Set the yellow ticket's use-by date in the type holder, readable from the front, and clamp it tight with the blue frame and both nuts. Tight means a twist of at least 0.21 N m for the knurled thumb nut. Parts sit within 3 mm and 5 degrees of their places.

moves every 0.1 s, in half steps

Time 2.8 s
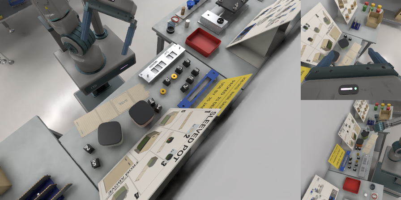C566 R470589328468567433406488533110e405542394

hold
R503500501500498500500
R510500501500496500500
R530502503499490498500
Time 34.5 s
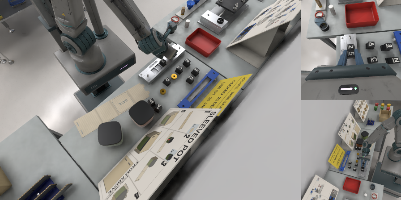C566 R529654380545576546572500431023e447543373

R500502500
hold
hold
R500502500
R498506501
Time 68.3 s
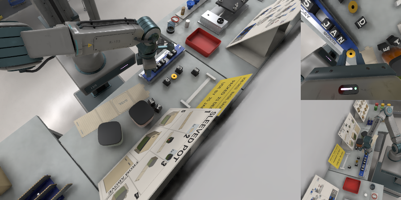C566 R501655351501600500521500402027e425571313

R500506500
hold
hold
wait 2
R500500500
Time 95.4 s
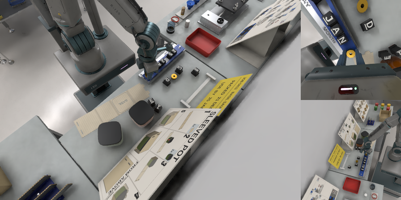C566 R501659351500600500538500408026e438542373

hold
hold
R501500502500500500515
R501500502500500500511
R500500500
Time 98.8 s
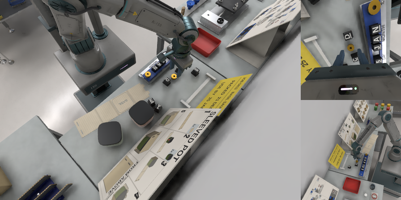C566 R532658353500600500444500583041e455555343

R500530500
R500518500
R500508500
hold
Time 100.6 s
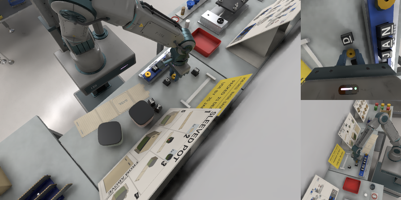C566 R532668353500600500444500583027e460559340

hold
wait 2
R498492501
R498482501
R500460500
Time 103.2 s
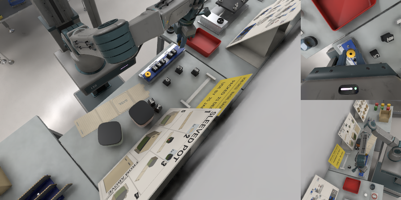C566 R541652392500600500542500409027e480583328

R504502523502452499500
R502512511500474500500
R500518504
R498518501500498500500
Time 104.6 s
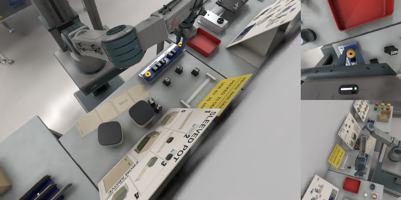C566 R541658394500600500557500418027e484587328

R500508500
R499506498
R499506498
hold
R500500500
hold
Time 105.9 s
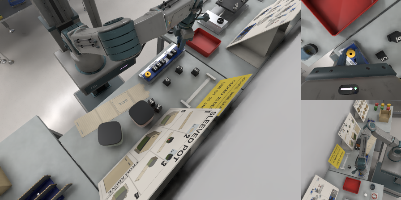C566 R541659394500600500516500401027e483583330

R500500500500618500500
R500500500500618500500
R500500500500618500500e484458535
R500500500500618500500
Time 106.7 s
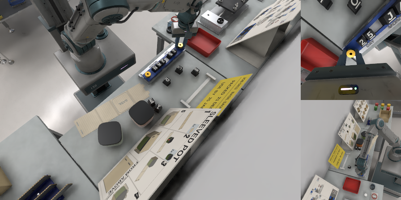C566 R541659394500600500400500502027e476565346

R500500500500618500500
R500500500500618500500
R500500500498618501500e491478540
R500500500498616501500
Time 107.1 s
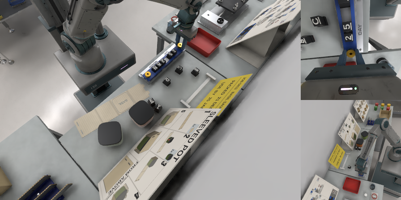C566 R541659393500600500438500578027e473559356

R502500499500616500500
R502500499500618500500
R502500499500618500500
R502500499500618500500
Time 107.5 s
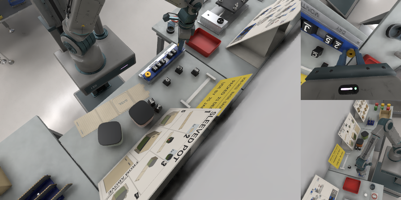C566 R541659393499600500520500598026e471555365

R502500499499618498500
R502500499499618498500
R502500499500616500500e495494524
R502500499500616500500
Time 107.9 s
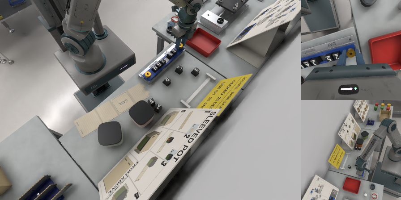C566 R541659393500600500588500548026e470553371

R500500500499618498500
R500500500497618499500
R500500500500618500500
R500500500500618500500
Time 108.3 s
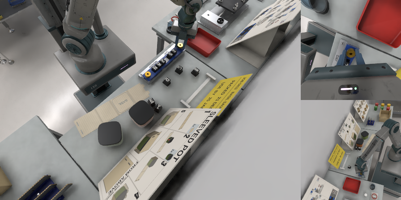C566 R541659393500600500593500463026e469552378

R500500500500608500500
R500500500500568500500
R500500500500526500500
hold
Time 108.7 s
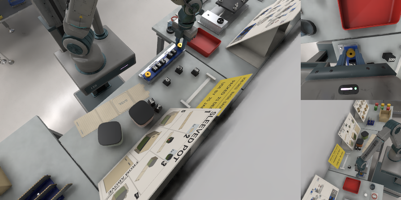C566 R541659393500600500570500429026e468551381

hold
R500500500500500500514
R500500500500500500510
hold
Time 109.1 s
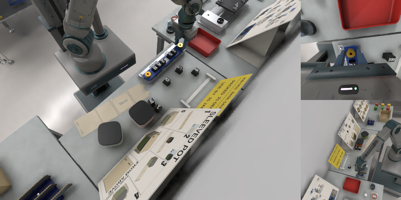C566 R542659393500600500570500429036e468551381

hold
R499500498500494500500
R499500498500462500500
R500500500500426500500
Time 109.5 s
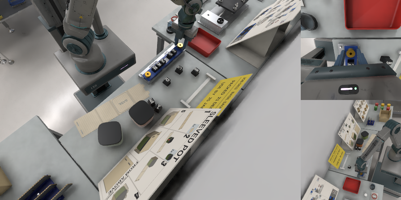C566 R541659393500600500582500443036e468551380

R500500500500400500500e505504474
R500500500500388500500
R499500498500384500500
R500500500500384500500
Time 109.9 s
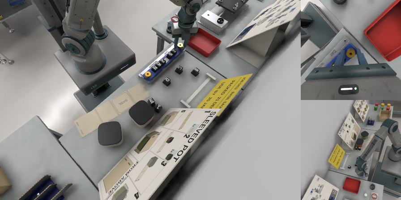C566 R541659393500600500599500511036e469552375

R500500500500384500500
R500500500500384500500
R500500500500384500500e506510464
R500500500501384502500
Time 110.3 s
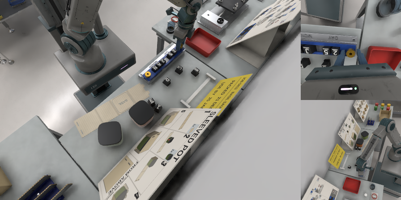C566 R542659393500600500547500588036e470554369

R501500497501384502500
R500500500500384500500
R498500501500384500500
R500500500500384500500e509518460
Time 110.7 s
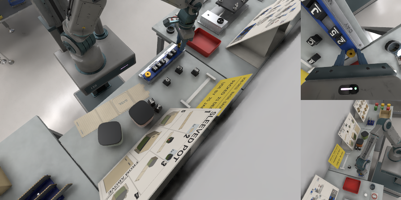C566 R541659393500600500463500593036e472556361

R500500500500384500500
R500500500500384500500
R500500500500384500500e513524455
R500500500500384500500
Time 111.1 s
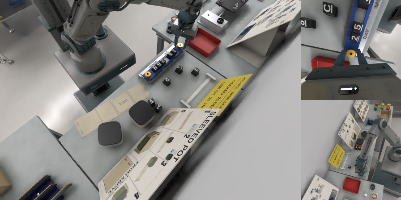C566 R542659394500600500405500532036e474561352

R499500498500384500500
R498500501500384500500e515536454
R500500500500384500500
R501500497500384500500
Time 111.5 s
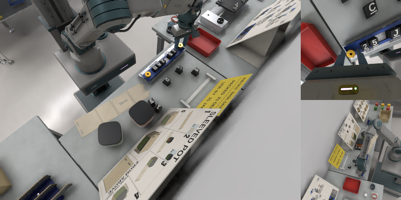C566 R541659394500600500409500458036e477568342

R500500500500384500500
R500500500500384500500e518544459
R500500500500384500500
R500500500500384500500
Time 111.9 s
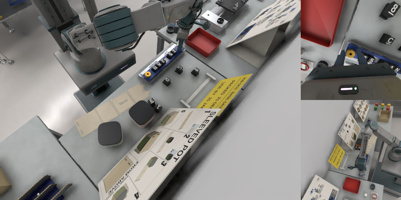C566 R541659394500600500483500401036e481577334

R498500501500384500500e518548468
R500500500500390500500
R499502498500416500500
R500500500500446500478
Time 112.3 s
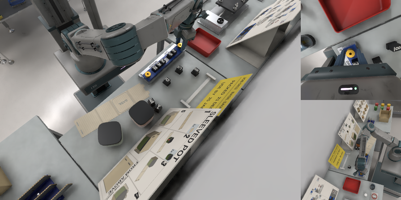C566 R541659394500600500551500414034e484586328

R500500500500474500500
R502500499500492500500
hold
R502500499500510500500
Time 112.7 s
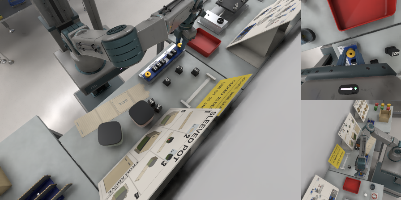C566 R541659394500600500557500418026e484587328

R502500499500550500500e493484509
R502500499500594500500
R502500499500616500500
R502500499500620500500e483454531
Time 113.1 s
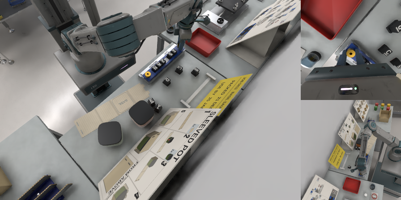C566 R541659394500600500495500400026e482581332

R502500499500620500500
R502500499500620500500
R502500499500622500500e483456538
R502500499500622500500
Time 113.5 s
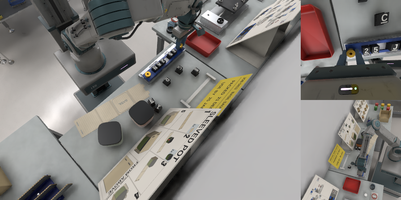C566 R541659394500600500420500440026e479572339

R501500497498620501500
R501500497498620501500
R501500497498620501500e486466543
R501500497498618501500
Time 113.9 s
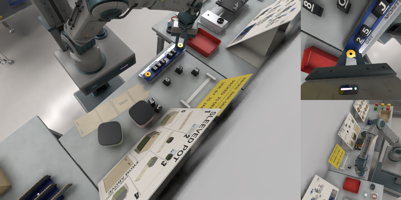C566 R541659394500600500403500523026e475563348

R501500497498618501500
R501500497498620501500
R501500497498620501500e490478541
R500500500500618500500
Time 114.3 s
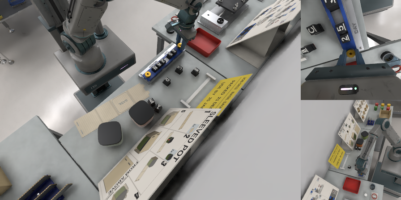C566 R541659393500600500456500590026e473558358

R500500500500618500500
R500500500500618500500
R500500500500618500500
R500500500500618500500
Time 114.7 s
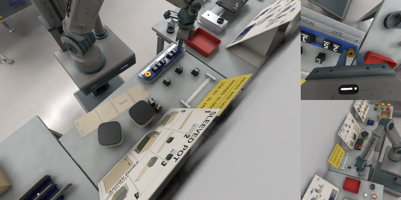C566 R541659393500600500541500591026e471554367

R500500500500618500500e496494528
R500500500500616500500
R500500500500616500500
R502500499500618500500
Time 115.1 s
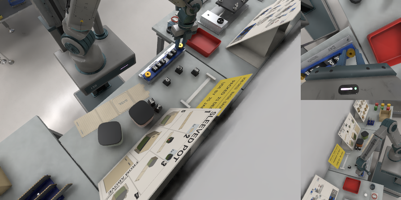C566 R541659393500600500596500528026e470553373

R502500499500618500500
R502500499500618500500
R500500500500618500500
R500500500500610500500
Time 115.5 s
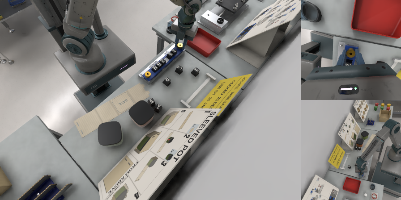C566 R541659393501600500583499444026e469552379

R502500499500568500500
R502500499500524500500
R502500499500504500500
hold
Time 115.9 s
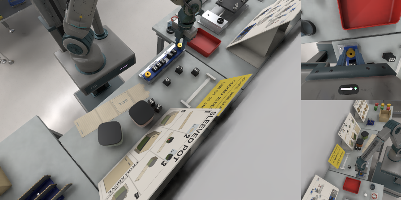C566 R541659393501600500570499428026e468551381

R502500499500500500514
R502500499500498500510
hold
hold
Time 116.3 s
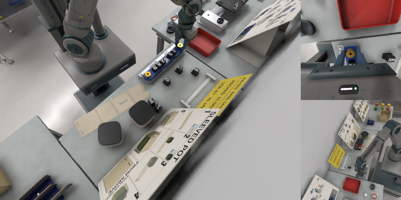C566 R542659393501600500570499429036e469551381

R498500501500494500500
R498500501500462500500
R500500500500426500500e504502479
R499500498500400500500
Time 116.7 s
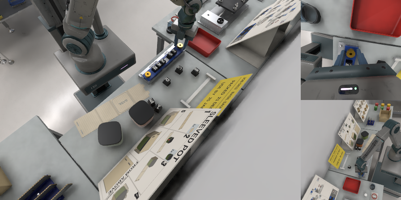C566 R542659393500600500591499459036e469552379

R499500498500388500500
R498500501500384500500
R500500500500384500500
R500500500500384500500e507508468
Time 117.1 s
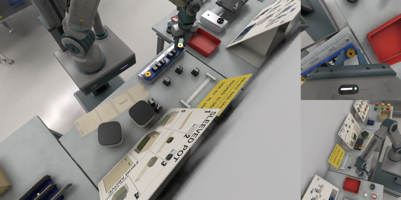C566 R542659393500600500591500542036e470552374

R500500500500384500500
R500500500500384500500
R500500500500384500500
R500500500500384500500
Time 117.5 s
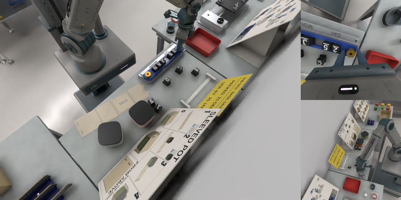C566 R541659393500600500527500596036e471554367

R499500498500384500500e509516460
R499500498498384501500
R500500500500384500500
R501500502500384500500
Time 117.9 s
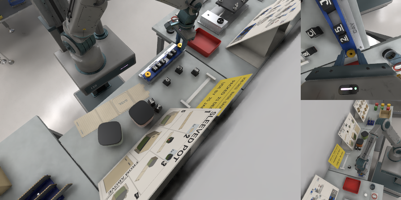C566 R541659394500600500444500583036e472558359

R500500500500384500500
R500500500500384500500e514526452
R500500500500384500500
R499500498500384500500
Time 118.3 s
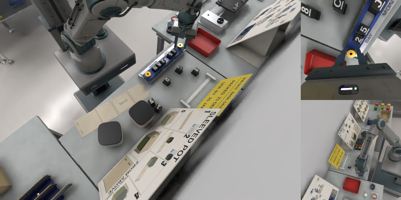C566 R541659394500600500402500522036e475563349

R500500500500384500500
R500500500500384500500e516540456
R500500500500386500500
R500500500500384500500
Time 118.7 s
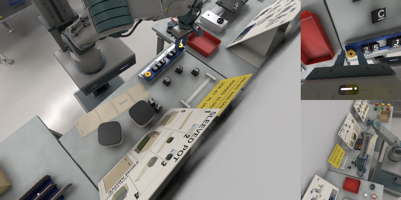C566 R541659394500600500427500432036e478571340

R500500500500384500500
R500500500500384500500e519546461
R499500498500384500500
R499502498500384500500
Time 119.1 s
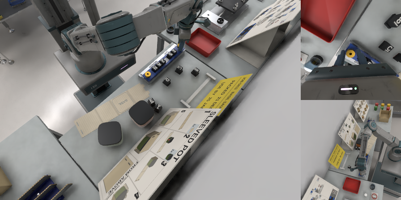C566 R541660394500600500504500400036e482580332

R500502500500390500500e517546474
R500500500500416500500
R500500500500446500478
R498500501500474500500
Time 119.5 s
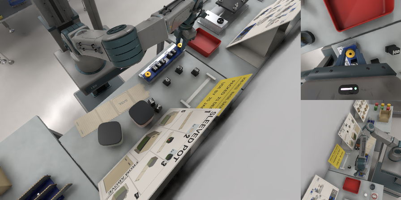C566 R541660394500600500556500417026e484587328

R498500501500492500500
hold
R501500497500508500500
R502500499500548500500
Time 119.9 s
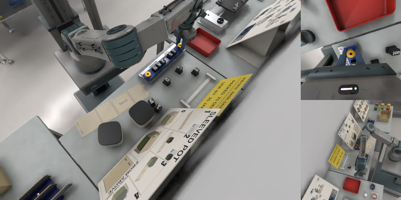C566 R541660394500600500552500415026e484587328

R502500499500592500500e488466519
R500500500500614500500
R500500500500620500500e482456529
R500500500500620500500
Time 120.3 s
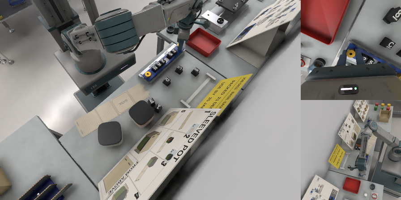C566 R541660394500600500472500404026e481579333

R500500500500618500500
R500500500500618500500e485456537
R502500499500618500500
R502500499498618501500
